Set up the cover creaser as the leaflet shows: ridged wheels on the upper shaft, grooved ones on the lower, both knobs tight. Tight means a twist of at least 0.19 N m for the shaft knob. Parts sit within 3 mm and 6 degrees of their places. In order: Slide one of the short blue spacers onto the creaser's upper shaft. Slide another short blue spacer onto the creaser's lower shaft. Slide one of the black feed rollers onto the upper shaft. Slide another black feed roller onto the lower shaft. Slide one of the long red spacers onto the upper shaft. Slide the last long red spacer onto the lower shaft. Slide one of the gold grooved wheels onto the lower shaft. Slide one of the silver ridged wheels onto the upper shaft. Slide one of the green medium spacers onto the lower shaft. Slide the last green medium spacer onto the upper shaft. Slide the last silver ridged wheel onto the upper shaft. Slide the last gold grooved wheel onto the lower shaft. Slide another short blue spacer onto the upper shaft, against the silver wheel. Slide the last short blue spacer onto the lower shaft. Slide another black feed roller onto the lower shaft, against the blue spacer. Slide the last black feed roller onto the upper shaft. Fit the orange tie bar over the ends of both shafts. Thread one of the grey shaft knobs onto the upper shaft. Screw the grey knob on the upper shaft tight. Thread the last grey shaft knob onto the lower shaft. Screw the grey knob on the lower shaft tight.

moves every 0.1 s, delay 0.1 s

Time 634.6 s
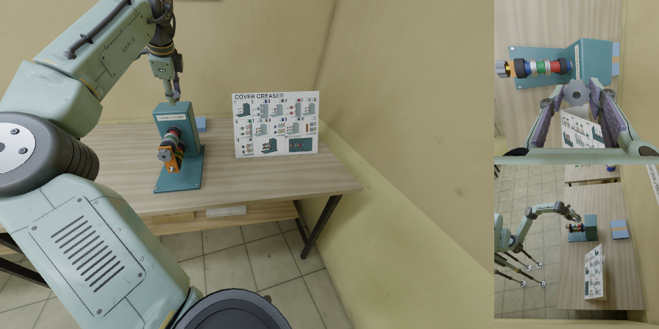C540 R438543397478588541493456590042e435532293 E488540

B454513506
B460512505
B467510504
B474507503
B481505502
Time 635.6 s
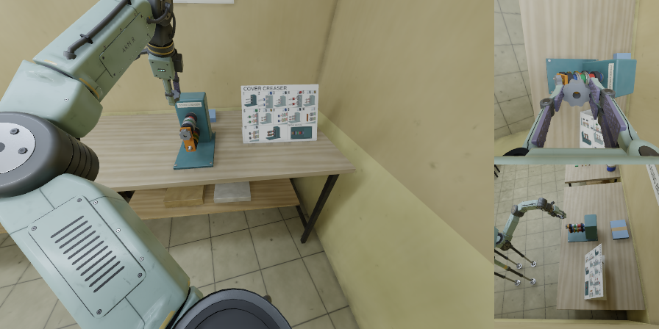C540 R438543397478588541493456590042e435531293 E488540

hold
R500500500
hold
hold
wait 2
R501505496503500500500e489509494
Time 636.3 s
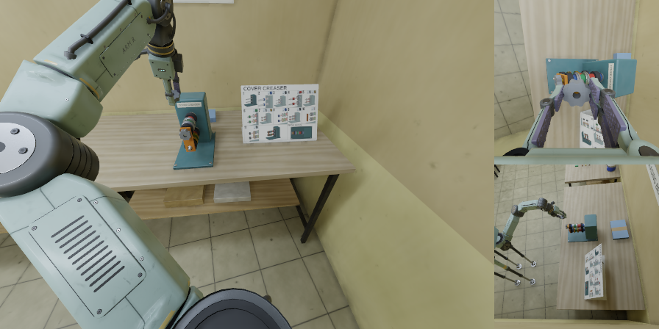C540 R438543397478588541493456590042e435531293 E488540

R501511492507501500500e477521487
R500519487511502500500e465536479
R501523483515502500500
R502525481517502500500e464541464
R504526479516502499500
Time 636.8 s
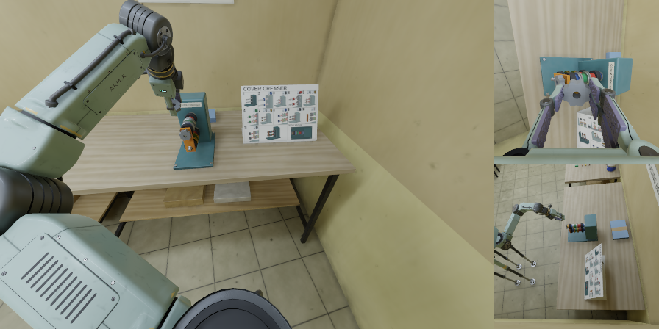C540 R439552390478577560496438578042e419548281 E488540

R503527480516502499500
R502528480516503500500
R501525480516503500500
R501525481516503499500e487545461
R501526486516502499500
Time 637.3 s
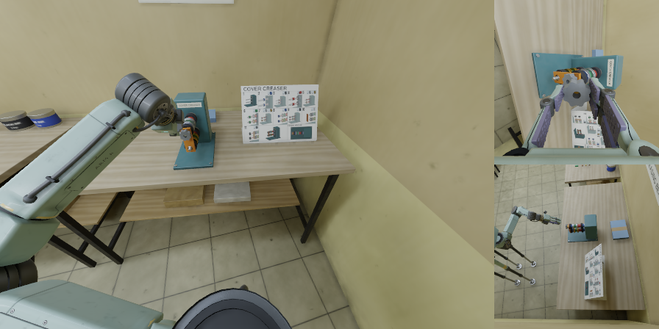C540 R440566379482556581498418557042e408571261 E488540

R502530491516502500500
R501533497516502500500
R500535502517502500500
R499535505517502500500
R500535506517502500500
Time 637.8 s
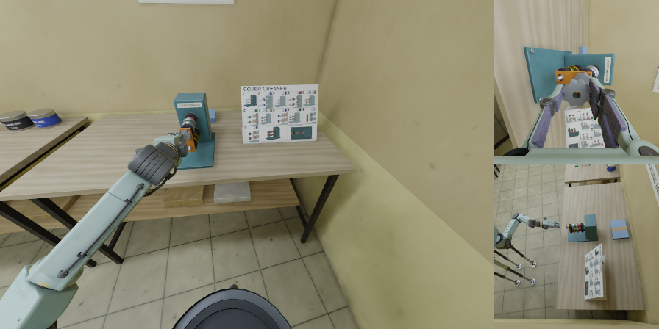C540 R440582378485530594499405531042e410602249 E488540

R500536507516502500500
R500537507516502500500
R499535509516502500500
R500530511514502501500
R500519514509501501500
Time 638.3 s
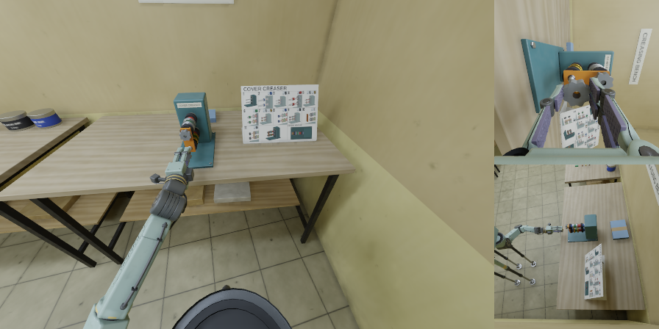C540 R440600383489503599500400503042e427635242 E488540

R499508514
R499501510
hold
hold
hold
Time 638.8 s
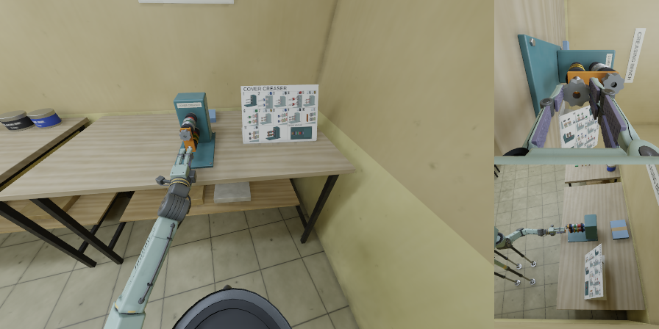C540 R440602387489500599501400500042e429638245 E488540

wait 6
R500500501
R500500502
R500500504
R500500505
R500500505
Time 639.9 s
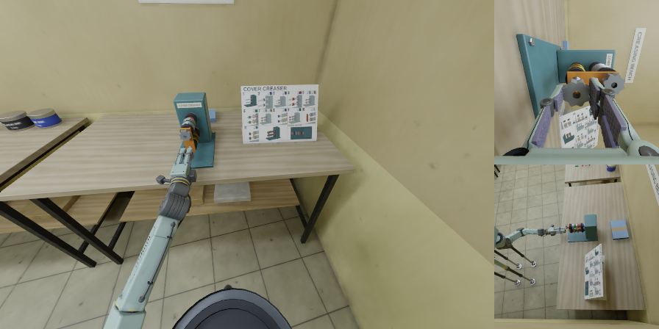C540 R440602388489500599501400500042e429637246 E488540

R500500505
R500500505
R500500505
R499500505
R499500505
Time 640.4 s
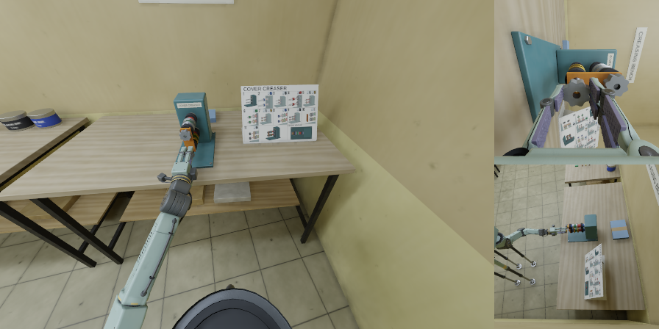C540 R440602391489500599501400500042e429637249 E488540

R499500504
R499500504
R499500505
R500500506
R500500506
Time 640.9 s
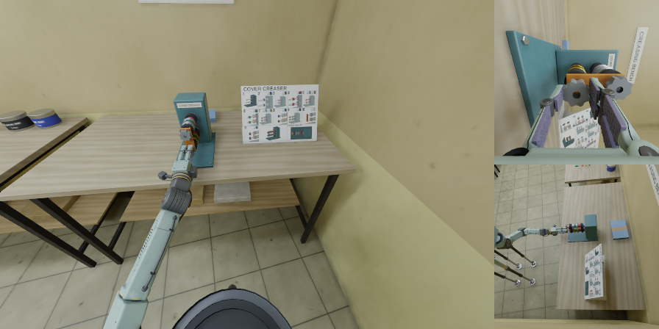C540 R439602393489500599501400500042e428637251 E488540

R499500505
R499500505
R500500506
R500500506500500499500
R500500500500500500500
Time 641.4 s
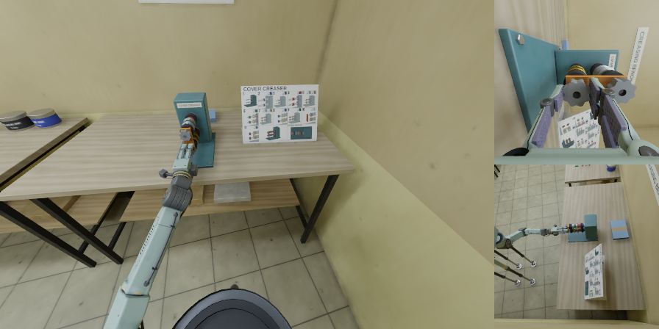C540 R439602396489500599500400500042e428637253 E488540

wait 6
R501500501
hold
R500500502
hold
hold
R500500502500500502500
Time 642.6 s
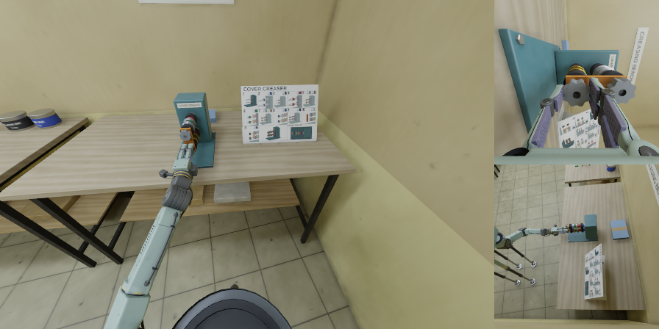C540 R439602395488500599501400500042e428637253 E488540

R500500502499500512500
R500500502497501523500
R500500502496500530500
R500500502496500531500
R500500502496500532500
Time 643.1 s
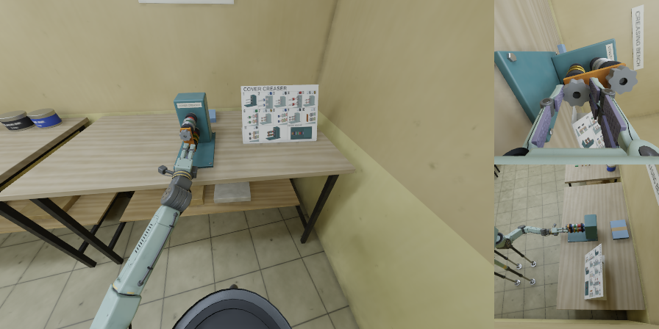C540 R439602395489500599538407504042e422628251 E488540

R500500502496500531500
R500500502496500532500
R500501502496500531500
R500501502496500531500
R500501502496500531500
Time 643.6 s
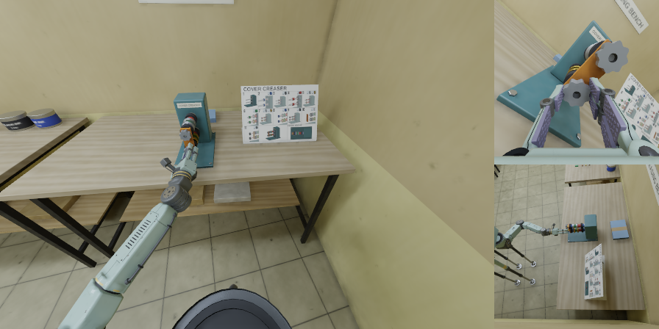C540 R439602395489500599580441509042e415615251 E488540

R500501502496500532500
R500501502496500532500
R500501502496500532500
R500501502496500532500
R500501502496500531500
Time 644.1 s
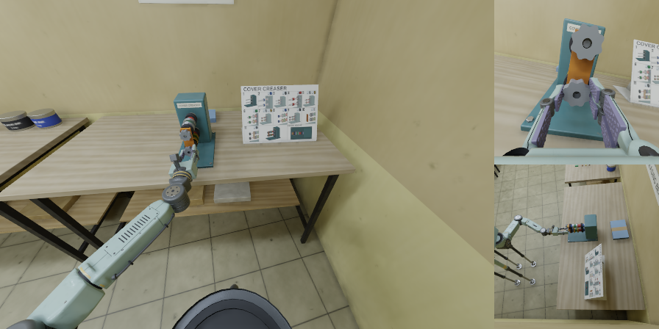C540 R439602396489500599599492511042e410599252 E488540

R500501503496500532500
R500501502496499531500
R500501502496499529500
R500501502497500519500
hold
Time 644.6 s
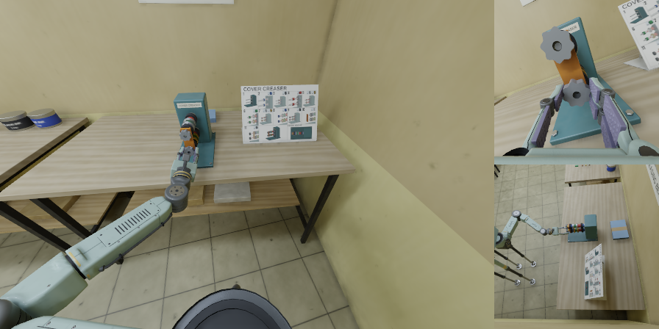C540 R439602396489500599591540510042e408584255 E488540

hold
hold
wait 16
R500501502499500504500
R500501502498500510500
R500501502498500515500
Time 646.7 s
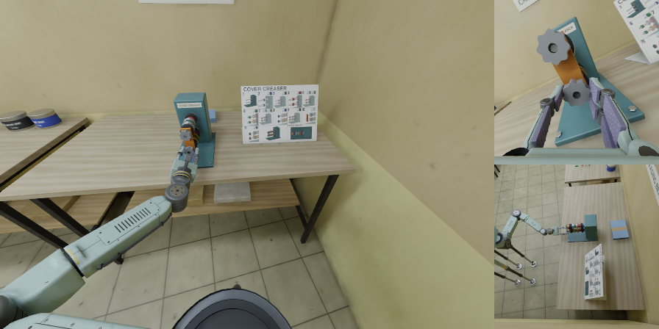C540 R439602396489500599588547510042e408581255 E488540

R500501502498500516500
R499501502498500516500
R499501502498500516500
R499501502497499517500
R499501502498500517500
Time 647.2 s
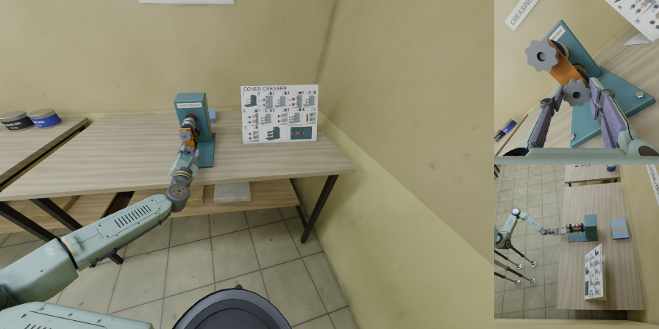C540 R439602396489500599571570508042e408572258 E488540

R499501502498500517500
R499501502498500516500
R499501502498499516500
R499501502498499517500
R499501502498500517500
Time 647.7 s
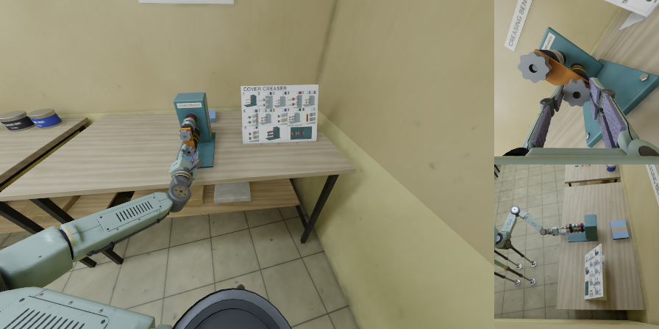C540 R439602396489500599545589505042e409564261 E488540

R499501502498500517500
R499501502498499516500
R499501502498499517500
R499501502498500517500
R499501502498500516500
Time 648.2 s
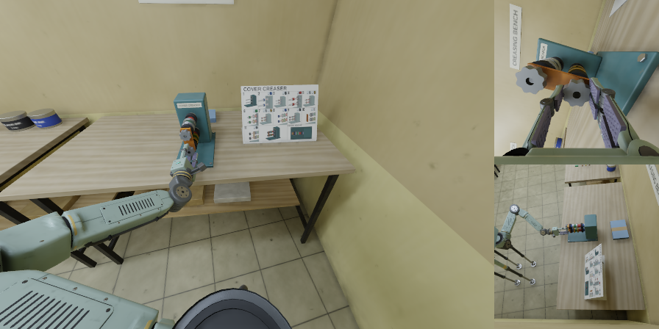C540 R439602396489500599518598502042e412555265 E488540

R499501502498500513500
hold
hold
hold
R499501502499500507500
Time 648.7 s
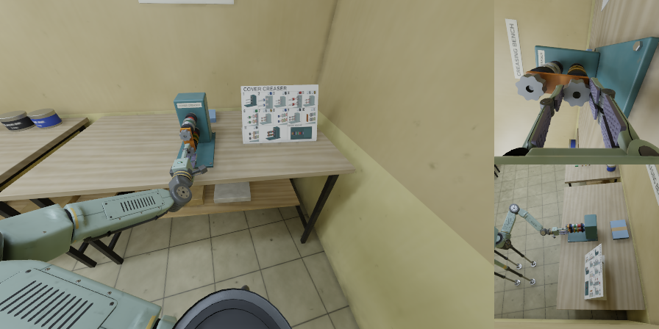C540 R439602396489500599510600501042e413552267 E488540

R499501502497500520500
R499501502496500529500
R499501502496500532500
R499501502496500533500
R500500500500500500500
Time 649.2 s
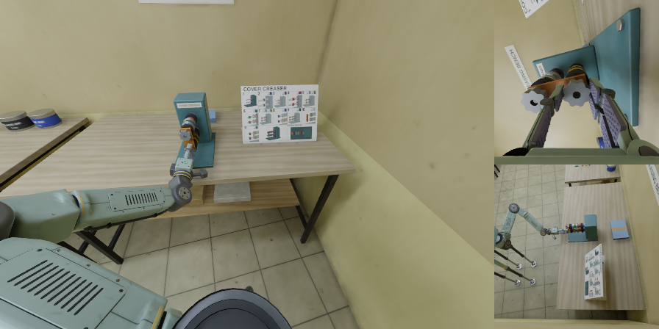C540 R439602396489500599465593496042e419542273 E488540

hold
hold
hold
hold
R500500500500500500522
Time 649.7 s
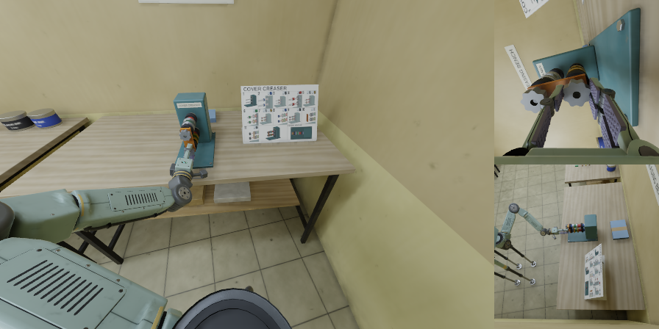C540 R439602396489500599476597497042e417544271 E488540

hold
hold
hold
hold
hold
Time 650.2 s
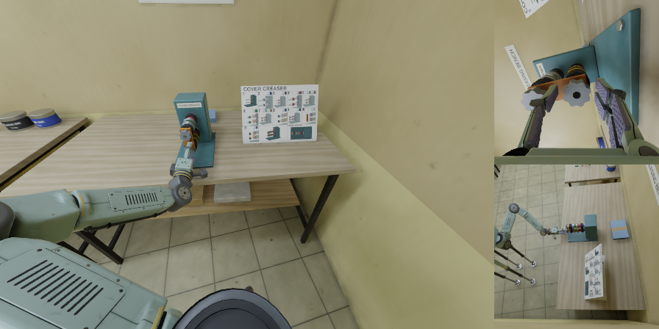C540 R439602396489500599476597497064e417544271 E488540

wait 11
Re498503498
Re491516490
Re485530483
Re483538479
Re484542479
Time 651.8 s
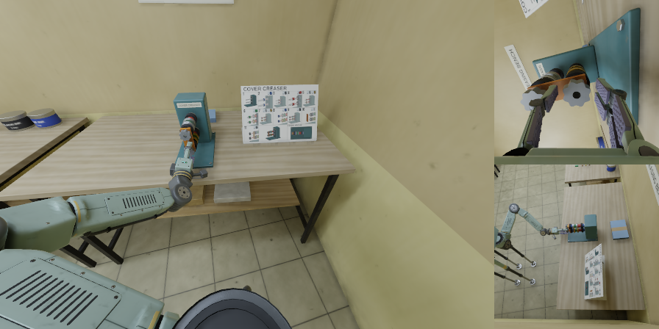C540 R439602396489500599476597497064e413554266 E488540

Re487543481
Re490544483
Re492545484
Re495542486
Re498531490
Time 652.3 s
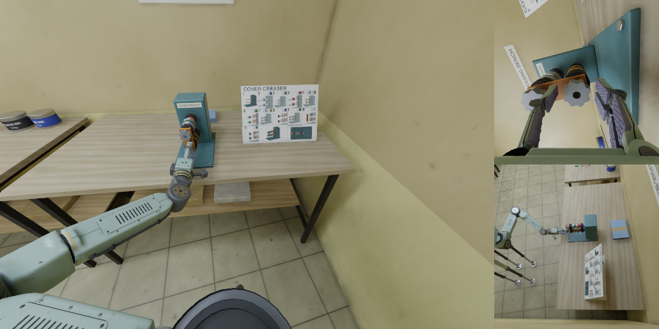C540 R440602396489500599476597497064e408576257 E488540

hold
hold
hold
hold
hold
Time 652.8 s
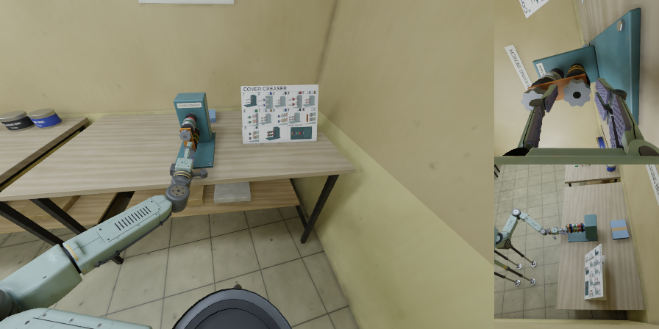C540 R439602396489500599476597497064e408579256 E488540

R500500500501500494500
R500500500502500482500
R499500500503500472500
R500500500504500468500
R500500500504500468500
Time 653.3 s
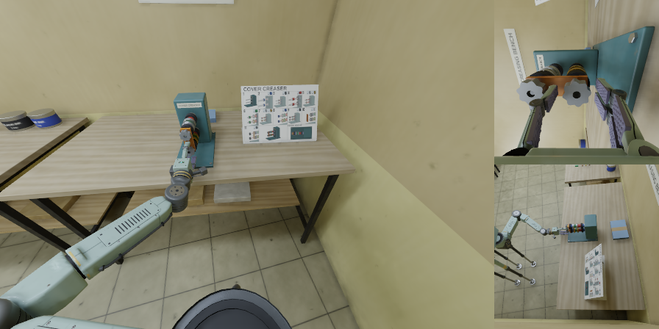C540 R439602396489500599509600501064e408589254 E488540

R500500500504500468500
R500500500504500468500
R500501500504500468500
R500500500504500468500
R500500500503500468500
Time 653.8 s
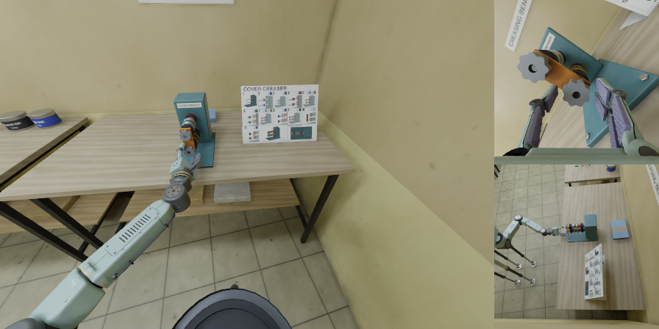C540 R439602396488500599566574508064e411605251 E488540

R500500500504500468500
R500500500504500469500
R499501500504500469500
R499500500504500468500
R500500500503499468500
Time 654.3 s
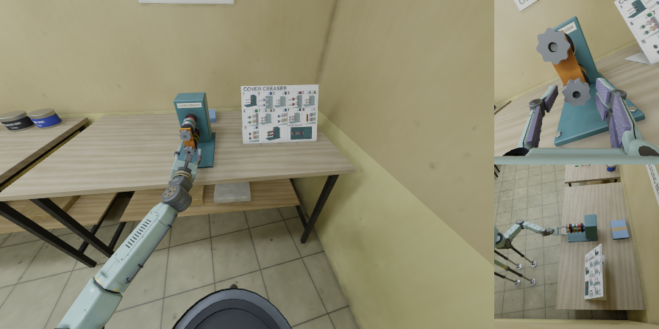C540 R439602396489500599594531511064e417620251 E488540

R500500500503499468500
R501500500504500468500
R500500500504500469500
R500500500504500469500
R500500500504500468500
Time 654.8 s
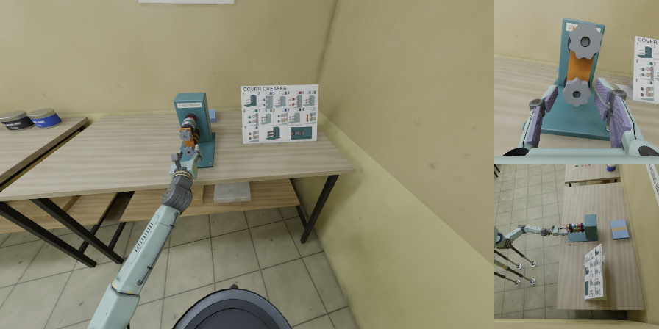C540 R439602396488500599596474512064e425632252 E488540

R500500500504500468500
R500500500504500467500
R500500500504500468500
R500500500503499469500
R500500500503499468500
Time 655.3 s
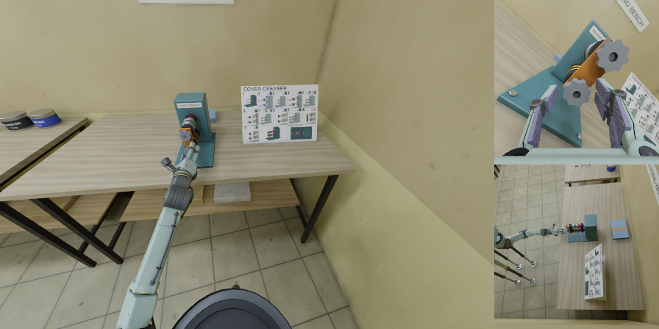C540 R439602396488501599561421508064e435643255 E488540

R501500500504500468500
R501500500504500468500
R500500500503500474500
R500500500502500486500
hold
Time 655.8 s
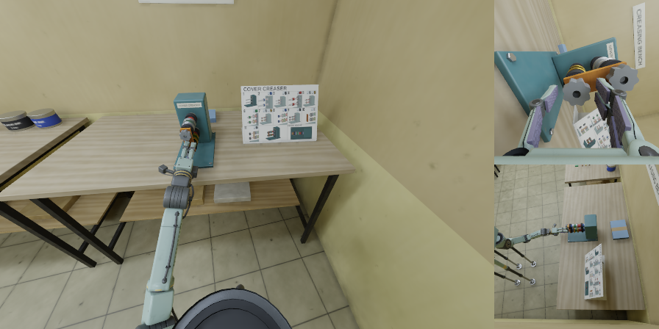C540 R439602396488501599525403504064e444651259 E488540

hold
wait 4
R500500500500500500460
R500500500500500500460
R500500500500500500460
R500500500500500500460
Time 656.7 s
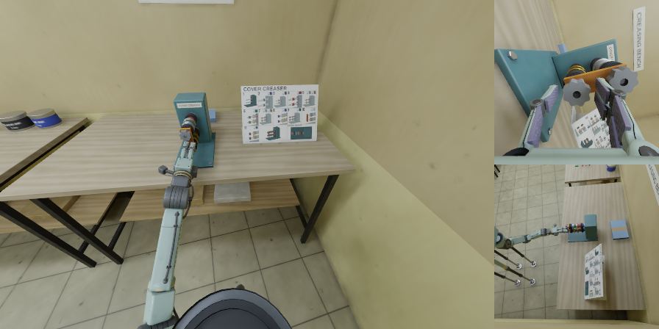C540 R439602396488500599525403503058e444651259 E488540

R500500500500500500460
R500500500500500500460
R500500500500500500490
R500500500500500500490
R500500500500500500490
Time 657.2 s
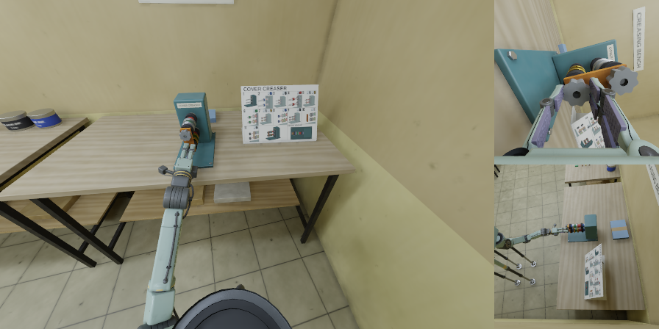C540 R439602396488500599525403503042e444651259 E488540

hold
hold
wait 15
R500500500499500508500
R500500500497500523500
R500500500496500535500
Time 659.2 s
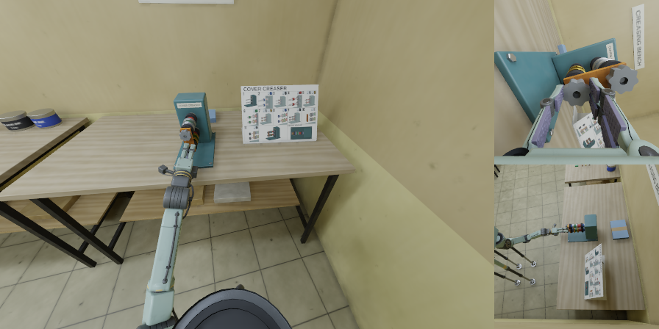C540 R439602396488500599538408505042e441649258 E488540

R500500500495500539500
R500500500495500541500
R500500500495500540500
R500500500495500541500
R500500500495500540500
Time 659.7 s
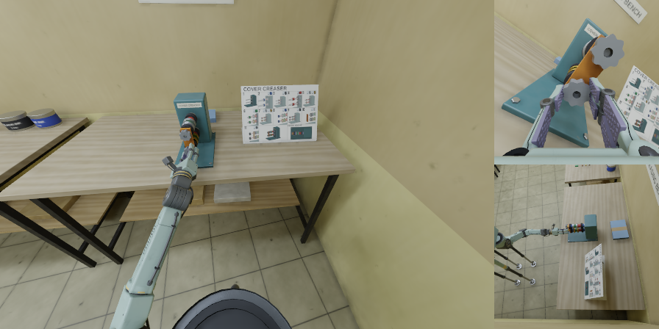C540 R439602396488500599592462511042e428636253 E488540

R500500500495500540500
R500500500495500541500
R500500500495500540500
R500500500495500539500
R500500500495500540500
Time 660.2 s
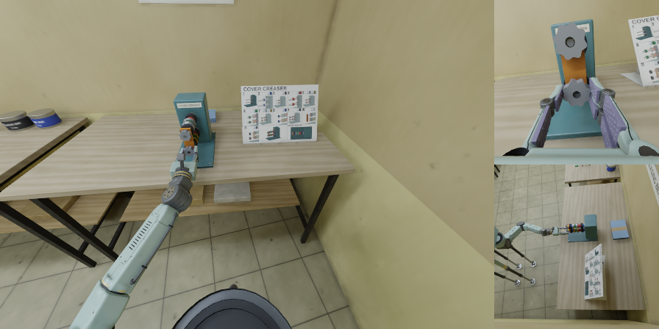C540 R439602396489499599594534511042e416618251 E488540

R500500500495500539500
R500500500495500538500
R500500500495500537500
R500500500495500536500
R500500500495500537500
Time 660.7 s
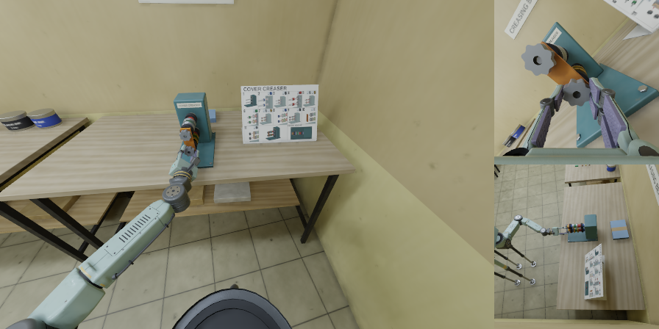C540 R439602396489499599557582507042e409598252 E488540

R500500499495500537500
R500500499496500536500
R500500499496499536500
R500500500495499535500
R500500500495500535500
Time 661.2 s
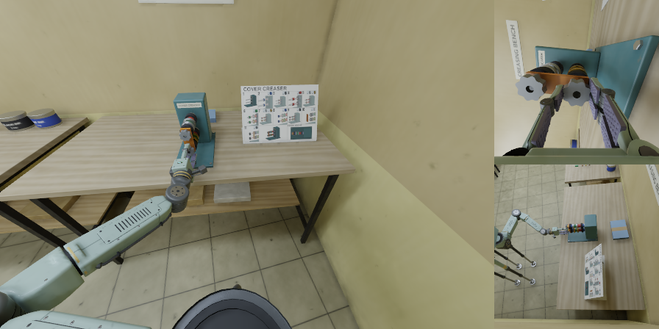C540 R439602396489499599490600499042e408577257 E488540

R500500500495500536500
R500500500495500538500
R500500500496500532500
R500500500497500518500
hold
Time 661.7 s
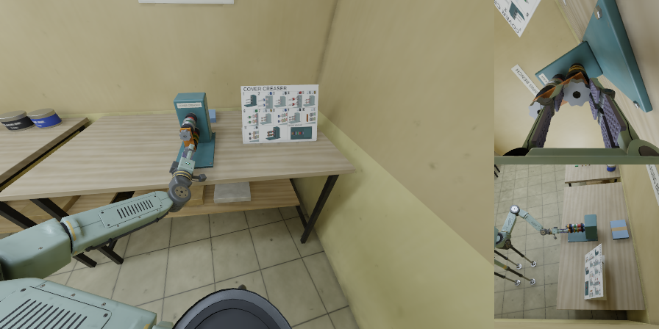C540 R439602396490500599443582494042e411559263 E488540

hold
R500500500500500500522
hold
hold
hold
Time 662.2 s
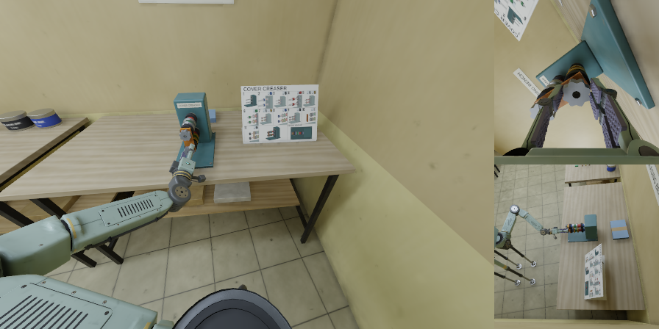C540 R439602396490500599443582494053e411559263 E488540

hold
hold
hold
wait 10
R500500500501500495500
R500500500502500483500
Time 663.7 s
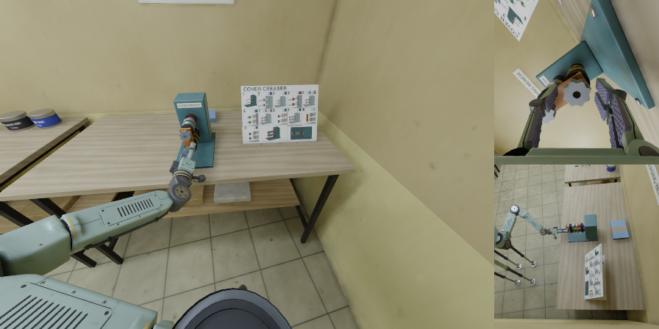C540 R439602396490500599448585495064e410559263 E488540

R500500500503500473500
R500500500503500469500
R499500500504500467500
R499500500504500468500
R499500499504500468500
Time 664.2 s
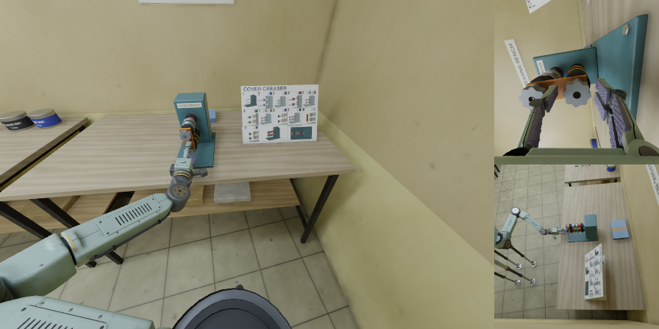C540 R439602396489500599501600501064e408575258 E488540

R501500500504500468500
R500500500504500468500
R500501500504500468500
R500500500504500468500
R501500500504500468500
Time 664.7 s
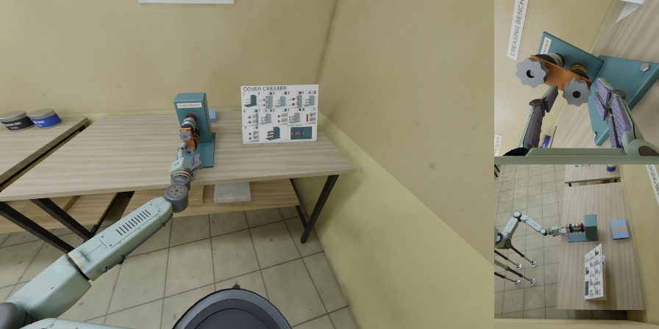C540 R439602396489499599551586507064e408592254 E488540

R500500500504500468500
R500500500504500468500
R500500500503500468500
R500500500503500468500
R499500500504500468500
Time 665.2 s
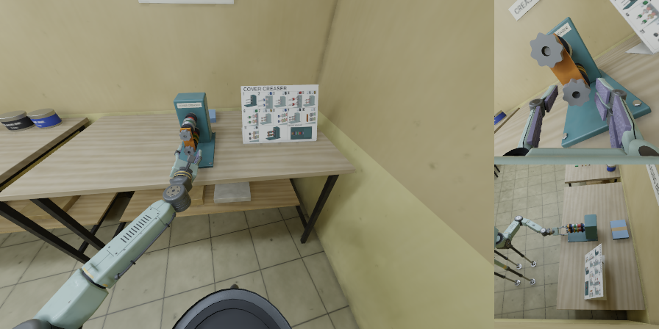C540 R439602396488500599589544511064e412607252 E488540

R500500500504500468500
R500500500504499467500
R500500499504499468500
R500501500504500468500
R499500500504500469500
